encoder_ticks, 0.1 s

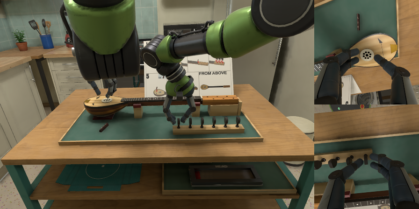R joints -45 36 41 -26 -104 -46, 486 130 947, -1 4 -100, -2 100 4, 15, tips 0 -16 146, 12 15 147, -12 15 146. L joints 14 20 77 -33 -74 -122, 599 411 1005, 0 0 -100, 35 94 0, 34, tips 0 26 145, 12 -25 146, -12 -25 147. Torso joints 829. Base. Camera -102 162 1289, 90 6 -44, 4 -100 -5
1530,2456,2515,1747,868,1529,15,0,-16,146,12,15,147,-12,15,146,2207,2271,2921,1668,1209,664,34,0,26,145,12,-25,146,-12,-25,147,829,0,0,2048

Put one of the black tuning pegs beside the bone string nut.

1531,2458,2506,1747,875,1532,15,0,-17,146,12,15,147,-12,15,147,2207,2271,2921,1668,1209,664,34,0,26,145,12,-25,146,-12,-25,147,829,0,0,2048
